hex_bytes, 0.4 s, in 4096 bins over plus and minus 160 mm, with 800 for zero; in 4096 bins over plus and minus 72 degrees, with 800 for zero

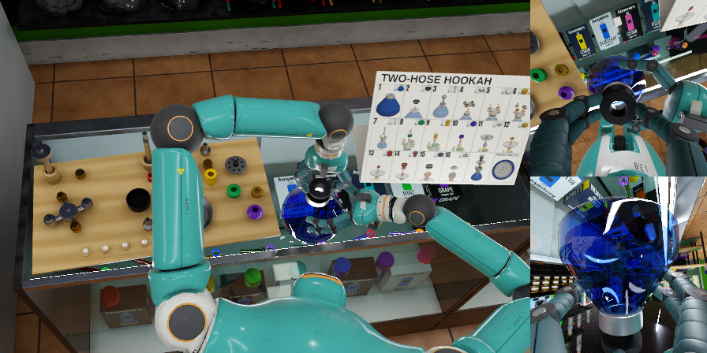R 209 1107 633, -86 43 28, -30 2 -95, 97, tips 0 -55 146, 12 66 147, -12 52 147. L 199 1033 635, 4 100 -1, 97 -4 -22, 42, tips 0 30 146, 12 -29 146, -12 -29 146. Base. Camera 1190, 6 84 54, 100 -7 0

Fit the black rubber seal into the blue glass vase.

80080080080080080057F8008008008008008008008008007FB7F28517F57F9800C74800800800800800800800800800800800800
